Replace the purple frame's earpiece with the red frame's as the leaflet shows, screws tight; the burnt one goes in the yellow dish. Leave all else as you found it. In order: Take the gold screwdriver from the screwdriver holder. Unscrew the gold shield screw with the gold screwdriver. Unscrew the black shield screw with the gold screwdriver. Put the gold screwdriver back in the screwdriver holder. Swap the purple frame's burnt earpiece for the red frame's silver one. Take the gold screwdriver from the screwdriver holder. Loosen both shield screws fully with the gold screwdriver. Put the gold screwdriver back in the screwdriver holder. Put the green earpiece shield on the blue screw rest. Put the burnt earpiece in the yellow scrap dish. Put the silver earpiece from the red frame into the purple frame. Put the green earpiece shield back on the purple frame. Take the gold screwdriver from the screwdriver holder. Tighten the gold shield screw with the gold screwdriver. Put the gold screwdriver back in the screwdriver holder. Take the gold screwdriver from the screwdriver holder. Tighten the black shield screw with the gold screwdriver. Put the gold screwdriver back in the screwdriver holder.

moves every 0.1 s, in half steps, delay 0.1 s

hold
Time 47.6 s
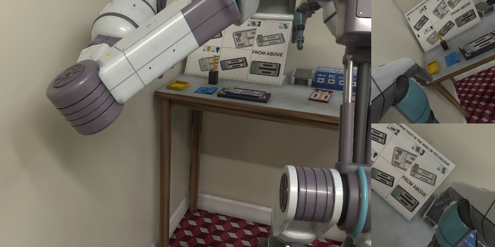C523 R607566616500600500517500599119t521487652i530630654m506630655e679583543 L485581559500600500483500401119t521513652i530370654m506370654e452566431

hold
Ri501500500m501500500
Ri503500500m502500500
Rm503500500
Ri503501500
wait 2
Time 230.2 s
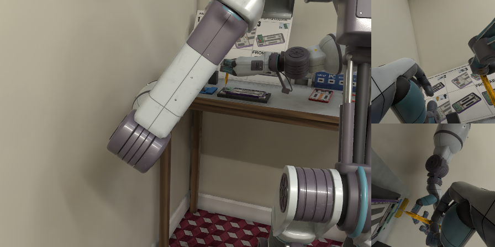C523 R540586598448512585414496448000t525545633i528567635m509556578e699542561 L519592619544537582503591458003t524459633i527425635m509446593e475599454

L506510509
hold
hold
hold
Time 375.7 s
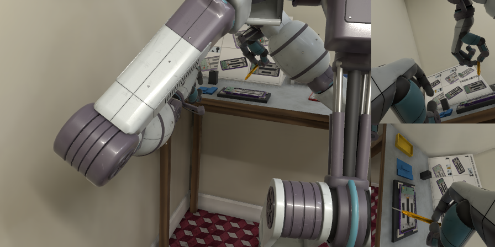C523 R567581585549584524456500590000t524546633i527568635m509556579e637602518 L515599570541544580500587451003t524459633i527425635m509446593e462581408

R495496535503490495500 L501478552508502496500
R493500534502490497500 L499484550
R494500533502490497500e513486516 L496488551504500498500
R495500531502492497500 L497492549504500498500
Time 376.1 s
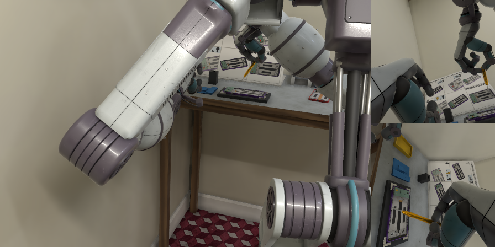C523 R565580594551581530449500586000t524546633i527568635m509556579e640598524 L515593582544538581503590456003t524459633i527425635m509446593e460587419

R496500527502492497500 L500494542
R497500515 L500498524
hold
R500498500502500501500
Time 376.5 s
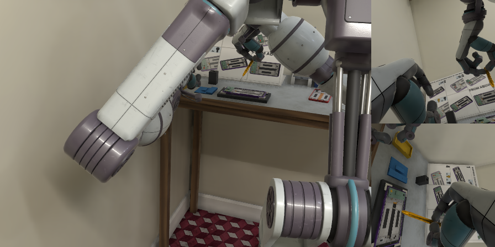C523 R565580600551579533445501583000t524546633i527568635m509556579e642595527 L514592591545536582504591458003t524459633i527425635m509446593e459590428

hold
R500500500 L499500502
R496500499505496496500 L499500509
R491496496509492494500 L501500516
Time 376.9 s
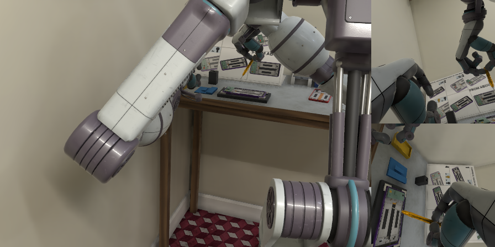C523 R565580599551579534445500583000t524546633i527568635m509556579e642595527 L514592590545536582504591458003t524459633i527425635m509446593e459591428

R488496496513490492500 L502498521
R487498498516490491500 L501498523
R484498499516490491500 L502500526
R482496497516488491500 L502500528
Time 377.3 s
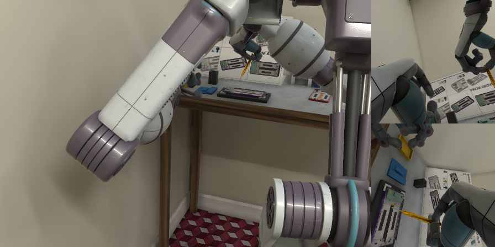C523 R562579599553573544440496580000t524546633i527568635m509556579e644594528 L515592594545536582504591458003t524459633i527425635m509446593e459592432

R483496496517488490500 L504500529
R483498496518486488500 L504500529
R481500496518486488500 L504502529
R481502496518486488500 L504502532
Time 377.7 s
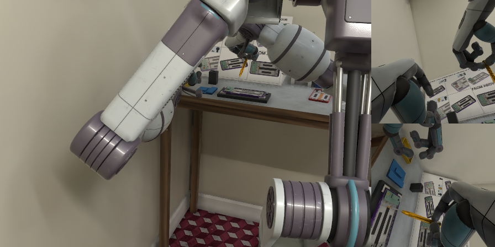C523 R558578599554562557432491573000t524546633i527568635m509556579e648593529 L515592601545536582504591458003t524459633i527425635m509446593e459595438

R478502497520486489500e519488511 L504502532
R478502497521486488500 L504500532
R480504498521486488500 L505502531
R480506498518486488500 L507504529
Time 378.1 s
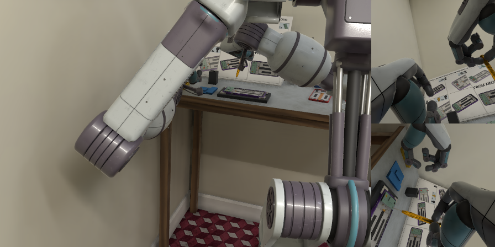C523 R554578599552548571424488564000t524546633i527568635m509556579e651591531 L516592608545536582504591458003t524459633i527425635m509446593e460597445

R478508497518486488500 L508502530
R478510497518486488500 L508502530
R480512498517486490500 L508504530
R480512501517486490500 L508504527
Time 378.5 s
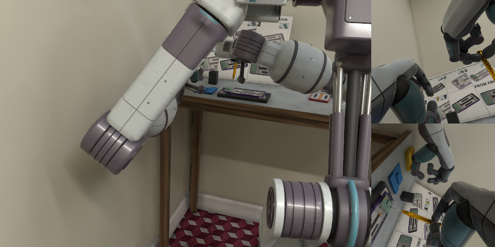C523 R549579599548532581417487554000t524546633i527568635m509556579e654590532 L518593614545536582504591458003t524459633i527425635m509446593e461599452

R481512499516488491500 L509502526
R484512499516490491500e511488508 L510504521
R484510499513490492500 L508504520
R486510500512490494500 L506502516
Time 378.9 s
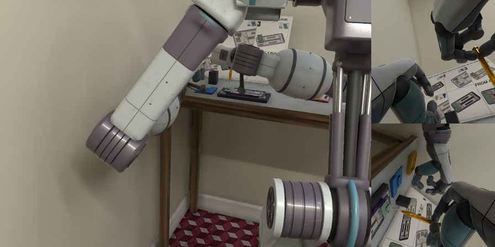C523 R544581599543519588412487545000t524546633i527568635m509556579e656588533 L520594620545536582504591458003t524459633i527425635m509446593e463601458

R491508499 L503500509
L500500503
L500500500
hold
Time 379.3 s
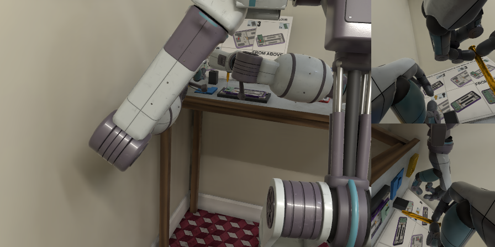C523 R542582599539513591410487541000t524546633i527568635m509556579e657587533 L521594622545536582504591458003t524459633i527425635m509446593e463602460

hold
R499504502498498499500 L501500498
R499506502497498498500 L501502498
R500506500497496498500 L502502497
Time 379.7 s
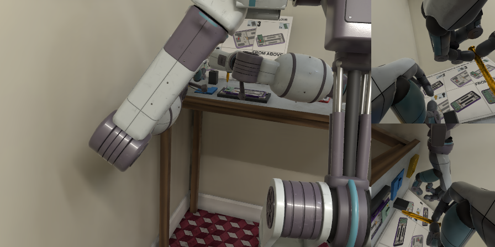C523 R542582599539513591409488540000t524546633i527568635m509556579e658587534 L521594622545536582504591458003t524459633i527425635m509446593e464602460

R501506498498494499500 L502502497
R501506498500494500500 L502502497
R501506498
R498504499500498500500
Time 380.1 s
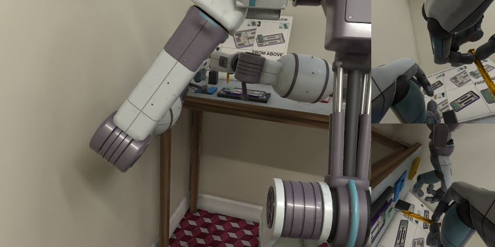C523 R542583599536514592408489537000t524546633i527568635m509556579e660586533 L521594622545536582504591458003t524459633i527425635m509446593e464602459

R498502499
hold
hold
R500498500500498500500
R499498502500496500500
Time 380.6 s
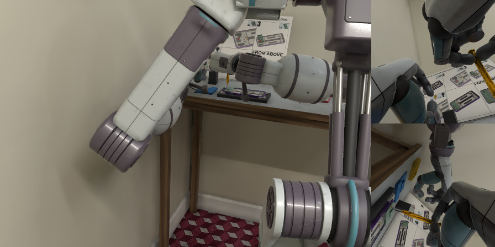C523 R542584599535514593408489537000t524546633i527568635m509556579e660587533 L521594622545536582504591458003t524459633i527425635m509446593e464602459

R499498502500494500500
R500500500
R500502500499496502500
R500502500499494502500
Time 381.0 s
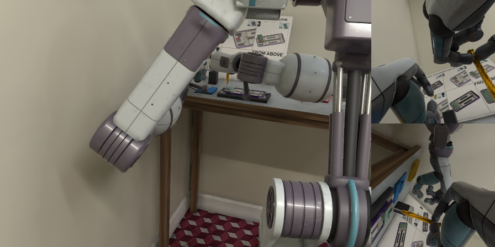C523 R542584599532514594407489534000t524546633i527568635m509556579e662586534 L521594622545536582504591458003t524459633i527425635m509446593e464602459

R502502501500494500500
hold
R500502500500496500500
R498502499500498500500
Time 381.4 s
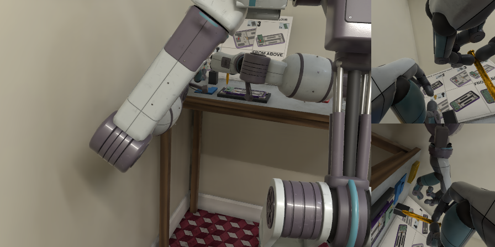C523 R542584599529514595405489531000t524546633i527568635m509556579e664585534 L521594622545536582504591458003t524459633i527425635m509446593e464602459

hold
R500502500
hold
hold
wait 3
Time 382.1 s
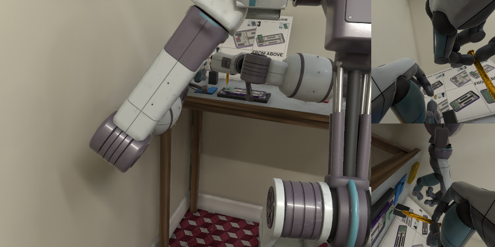C523 R542584599528514595405488530000t524546633i527568635m509556579e664585534 L521594622545536582504591458003t524459633i527425635m509446593e464602459

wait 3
R500502500500498500500
R500502500500494500500e513490506
R503502500500492500500
R503502500500488500500
R502502501500486500500
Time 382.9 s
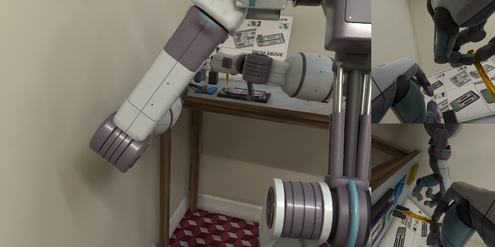C523 R541584599525514596404488526000t524546633i527568635m509556579e667584534 L521594622545536582504591458003t524459633i527425635m509446593e464602459

R502502501500484500500
R502502501500482500500
R503502502500480500500
R503502502500480500500e540472506
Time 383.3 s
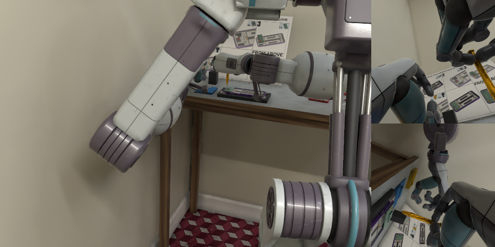C523 R541584599514514598402488515000t524546633i527568635m509556579e673580535 L521594622545536582504591458003t524459633i527425635m509446593e464602459

R503502502500482500500
R502502501500482500500
R502502501500482500500
R503502502500480500500
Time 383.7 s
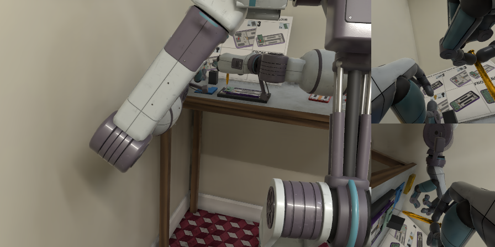C523 R541584599501514599401489502000t524546633i527568635m509556579e681575536 L521594622545536582504591458003t524459633i527425635m509446593e464602459

R503502502500480500500
R502502501500482500500e529476503
R502502501500482500500
R500502503500480500500
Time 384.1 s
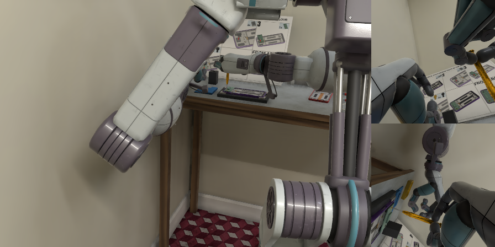C523 R541584599487514598401489489000t524546633i527568635m509556579e687571536 L521594622545536582504591458003t524459633i527425635m509446593e464602459

R503502502500480500500
R503502502500482500500
R503502502499482502500
R503502502500482500500
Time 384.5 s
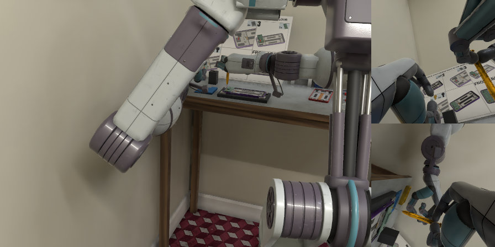C523 R541584599474514596404489476000t524546633i527568635m509556579e692567536 L521594622545536582504591458003t524459633i527425635m509446593e464602459

R503502502500482500500
R502500501500480500500
R502500501500480500500
R502502504502482501500
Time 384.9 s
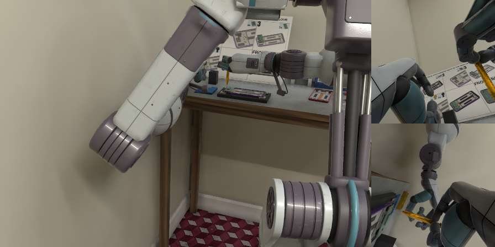C523 R541584598462514591408488463000t524546633i527568635m509556579e696564535 L521594622545536582504591458003t524459633i527425635m509446593e464602459

R500502503500482500500
R502500501500484500500
R500500503500488500500
R500502503500490500500
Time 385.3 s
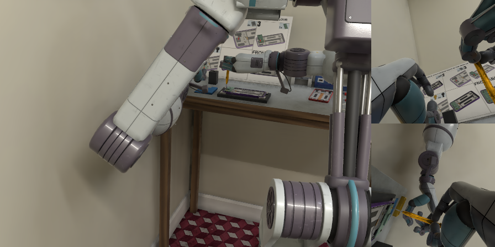C523 R540584598450514586413488451000t524546633i527568635m509556579e698564533 L521594622545536582504591458003t524459633i527425635m509446593e464602459

R502498501500492500500
hold
hold
hold
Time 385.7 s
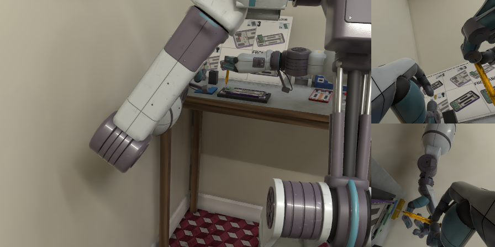C523 R540584599446514583416488447000t524546633i527568635m509556579e699565532 L521594622545536582504591458003t524459633i527425635m509446593e464602459

Rt502506498i501495498
R498496499500498500500t502507497i501494497
R494496498499500494500
R494498498500502490500
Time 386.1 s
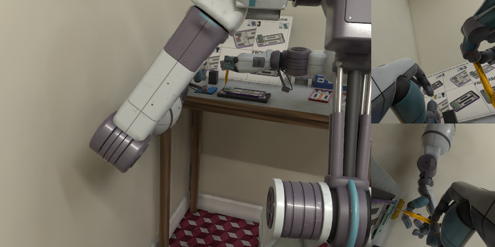C523 R540584598445514582416489446000t525546633i527568635m509556579e699565533 L521594622545536582504591458003t524459633i527425635m509446593e464602459

R500498500499502492500
R505500496498498496500 L500502500
R505498496500496500500
R503500500500496500500
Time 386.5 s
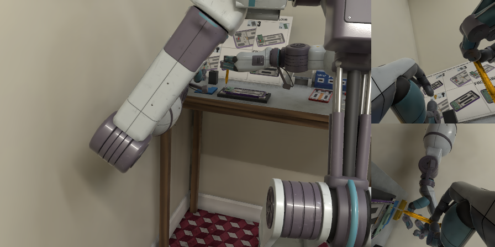C523 R540584598446517582416492446000t525546633i527568635m509556579e699556538 L521595622545536582504591458003t524459633i527425635m509446593e464602459

R502502501500496500500
R499500502500496500500
R500502500
hold
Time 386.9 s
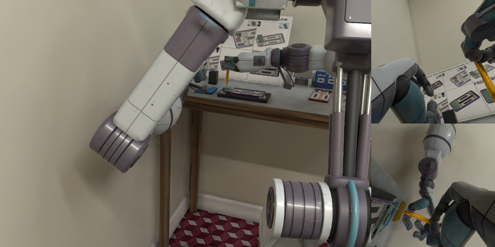C523 R540584598444517581417492444000t525546633i527568635m509556579e700557537 L521594622545536582504591458003t524459633i527425635m509446593e464602459

hold
hold
R503498500500498500500
R504498501500496500500
R504500501500494500500
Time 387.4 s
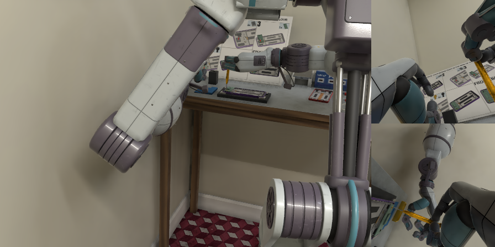C523 R541584598443517581418492444000t525546633i527568635m509556579e700557537 L521594622545536582504591458003t524459633i527425635m509446593e464602459

R503502500500494500500
R502502501500496500500
R502502501500496500500
R500504500500494500500
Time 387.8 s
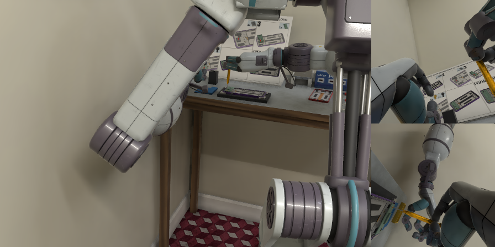C523 R541584598440517578420492441000t525546633i527568635m509556579e701557536 L521594622545536582504591458003t524459633i527425635m509446593e464602459

hold
R500504500500498500500
hold
hold
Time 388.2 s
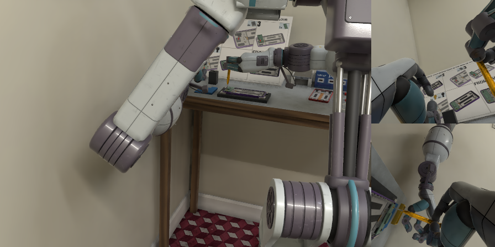C523 R541584598438517577422492438000t525547633i527569635m509556579e701558536 L521594622545536582504591458003t524459633i527425635m509446593e464602459

hold
R499502502500498500500
R499504502500494500500
R499504502500490500500
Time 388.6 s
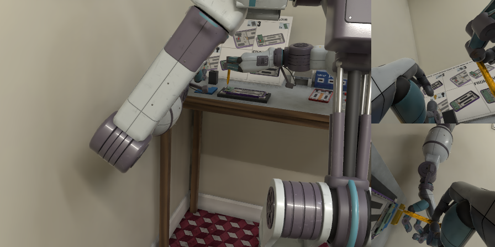C523 R541584598437517576422493437000t524547633i527569635m509556579e701558535 L521594622545536582504591458003t524459633i527425635m509446593e464602459

R502504501500488500500
R500504503500488500500e495510497
R500504503500486497500e494508498
R499504502500484497500
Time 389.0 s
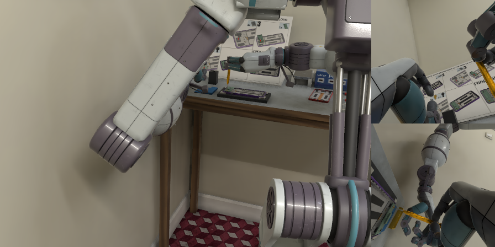C523 R541585598431517570428493431000t524547633i527569635m509556579e700559535 L521594622545536582504591458003t524459633i527425635m509446593e464602459

R500504503500484500500
R499504504500486500500
R500504503500486500500
R500504503501484498500
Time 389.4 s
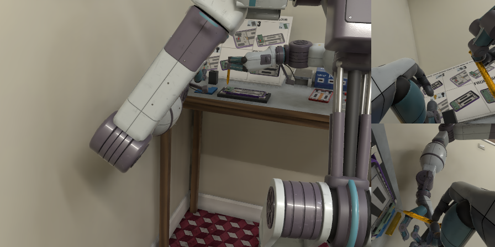C523 R541584598424518562436493423000t524547633i527569635m509556579e699561535 L521594622545536582504591458003t524459633i527425635m509446593e464602459

R499504502501484498500
R499504504500484500500
R499504502500486500500
R500504503501486498500
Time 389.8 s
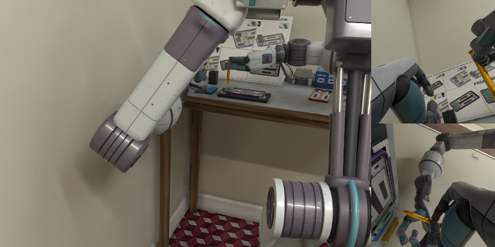C523 R541585598417518553446494416000t524547633i527569635m509556579e696561537 L521594622544536582504591458003t524459633i527425635m509446593e464602459

R500502503501488498500
R500502503500490500500
R500504500500492500500
hold
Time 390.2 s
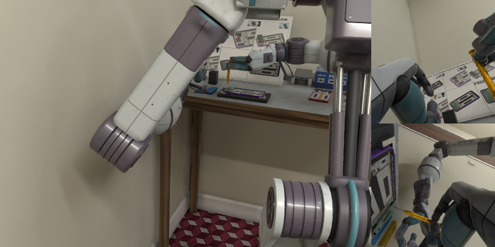C523 R541585598413518546453494412000t524547633i527569635m509556579e694561538 L521594622544536582504591458003t524459633i527425635m509446593e464602459

hold
R497502500500496500500
R499504502500494500500
R499504502500490500500
